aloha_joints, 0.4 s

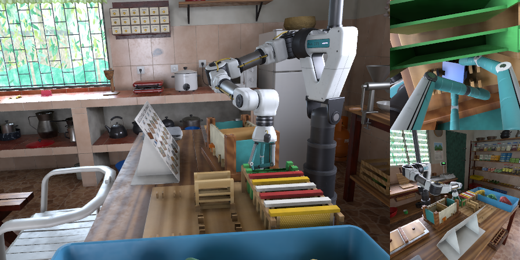R joints 74 11 -98 94 -112 73 -35, 412 140 35, 9 12 -99, 52 -85 -6, 65, tips 0 53 154, 14 7 200, -41 23 199. Torso joints 419. Base. Camera 986 940 496, -36 -90 -26, -92 38 -4
[1.298, 0.193, -1.707, 1.639, -1.947, 1.277, -0.607, 0.37, 0.000, 0.053, 0.154, 0.014, 0.007, 0.200, -0.041, 0.023, 0.199, 0.419, 0.000, 0.000, 0.000]

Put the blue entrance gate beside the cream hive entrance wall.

[1.321, 0.196, -1.691, 1.657, -1.925, 1.299, -0.601, 0.29, 0.000, 0.053, 0.154, 0.005, 0.008, 0.198, -0.030, 0.020, 0.198, 0.419, 0.000, 0.000, 0.000]
